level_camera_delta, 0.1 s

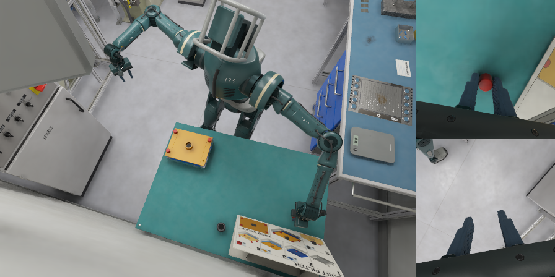R -535 1079 880, 0 100 0, -86 0 -52, 40. L 371 1232 107, 0 100 0, -18 0 -98, 23. Base. Camera 1251, -5 91 40, 100 5 0

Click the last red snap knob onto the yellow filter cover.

L500500500500500500477 B500500500
